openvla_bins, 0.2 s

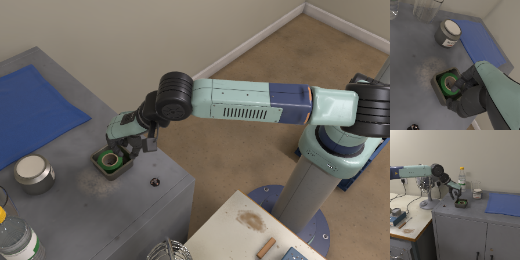R -167 58 819, -7 64 77, -98 -17 5, 5, tips 15 32 125, 16 62 126, 7 43 73, -10 41 64, -21 39 58. Camera 1648, 7 -64 -77

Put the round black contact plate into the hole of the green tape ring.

141 135 125 126 146 150 15 128 128 128 128 128 128 128 128 129 128 127 129 128 128 128
